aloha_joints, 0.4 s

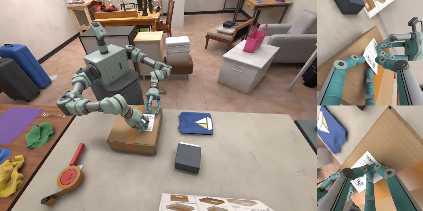R joints 102 44 -91 74 -99 91 -41, 626 -251 921, 22 37 -90, -68 -61 -42, 0, tips 0 -7 146, 5 2 147, -5 2 147. L joints 73 12 -62 93 -135 62 -6, 590 -157 930, 40 -79 -47, 21 -42 88, 29, tips 0 22 147, 19 -11 147, -19 -12 147. Torso joints 205. Base. Camera 1014 -554 1561, -47 53 -71, 79 61 -7
[1.271, 0.211, -1.079, 1.627, -2.358, 1.089, -0.097, 0.20, 0.000, 0.022, 0.147, 0.019, -0.011, 0.147, -0.019, -0.012, 0.147, 1.781, 0.768, -1.593, 1.289, -1.724, 1.596, -0.715, 0.00, 0.000, -0.007, 0.146, 0.005, 0.002, 0.147, -0.005, 0.002, 0.147, 0.205, 0.000, 0.000, 0.000]

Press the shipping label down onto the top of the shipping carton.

[1.266, 0.234, -1.076, 1.658, -2.359, 1.097, -0.089, 0.21, 0.000, 0.023, 0.147, 0.019, -0.010, 0.147, -0.020, -0.012, 0.147, 1.773, 0.765, -1.595, 1.287, -1.725, 1.591, -0.714, 0.29, 0.000, 0.020, 0.128, -0.028, -0.016, 0.115, 0.028, -0.016, 0.115, 0.205, 0.000, 0.000, 0.000]
